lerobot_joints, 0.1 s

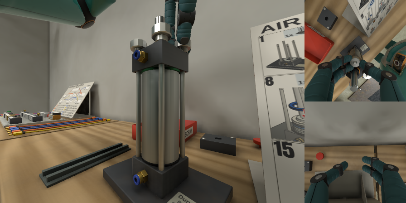R joints 122 76 -56 90 -88 105 -47, 574 -277 265, 34 0 -94, 1 -100 1, 33, tips 0 -26 145, 12 24 146, -12 24 146. L joints 137 68 -65 123 -53 100 -56, 336 114 219, 0 0 -100, -84 -55 0, 13, tips 0 17 144, 12 -15 147, -12 -10 145. Torso joints 382. Base. Head 34 0. Camera 169 51 128, 82 57 0, 57 -82 0
{"right_j1.pos": 122.2, "right_j2.pos": 76.3, "right_j3.pos": -56.3, "right_j4.pos": 90.2, "right_j5.pos": -87.7, "right_j6.pos": 104.6, "right_j7.pos": -47.3, "right_grip.pos": 26, "right_thumb_x.pos": 0.0, "right_thumb_y.pos": -25.7, "right_thumb_z.pos": 145.4, "right_index_x.pos": 11.5, "right_index_y.pos": 24.2, "right_index_z.pos": 146.5, "right_middle_x.pos": -11.5, "right_middle_y.pos": 24.1, "right_middle_z.pos": 146.4, "left_j1.pos": 137.2, "left_j2.pos": 68.1, "left_j3.pos": -65.0, "left_j4.pos": 122.8, "left_j5.pos": -52.9, "left_j6.pos": 99.6, "left_j7.pos": -55.5, "left_grip.pos": 10, "left_thumb_x.pos": 0.0, "left_thumb_y.pos": 17.3, "left_thumb_z.pos": 144.1, "left_index_x.pos": 11.5, "left_index_y.pos": -14.9, "left_index_z.pos": 146.5, "left_middle_x.pos": -11.5, "left_middle_y.pos": -10.4, "left_middle_z.pos": 145.1, "t1.pos": 381.7, "forward.pos": 0.0, "left.pos": 0.0, "turn_left.pos": 0.0, "pan.pos": 34.4, "tilt.pos": 0.0}

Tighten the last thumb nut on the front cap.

{"right_j1.pos": 122.1, "right_j2.pos": 76.4, "right_j3.pos": -56.3, "right_j4.pos": 90.2, "right_j5.pos": -87.7, "right_j6.pos": 104.5, "right_j7.pos": -47.5, "right_grip.pos": 26, "right_thumb_x.pos": 0.0, "right_thumb_y.pos": -25.8, "right_thumb_z.pos": 145.0, "right_index_x.pos": 11.5, "right_index_y.pos": 24.4, "right_index_z.pos": 146.3, "right_middle_x.pos": -11.5, "right_middle_y.pos": 24.5, "right_middle_z.pos": 146.5, "left_j1.pos": 136.2, "left_j2.pos": 67.1, "left_j3.pos": -63.4, "left_j4.pos": 122.4, "left_j5.pos": -53.2, "left_j6.pos": 100.5, "left_j7.pos": -62.1, "left_grip.pos": 0, "left_thumb_x.pos": 0.0, "left_thumb_y.pos": -4.7, "left_thumb_z.pos": 134.0, "left_index_x.pos": 11.5, "left_index_y.pos": 7.1, "left_index_z.pos": 137.5, "left_middle_x.pos": -11.5, "left_middle_y.pos": 4.6, "left_middle_z.pos": 139.1, "t1.pos": 381.8, "forward.pos": 0.1, "left.pos": 0.0, "turn_left.pos": 0.0, "pan.pos": 34.4, "tilt.pos": 0.0}
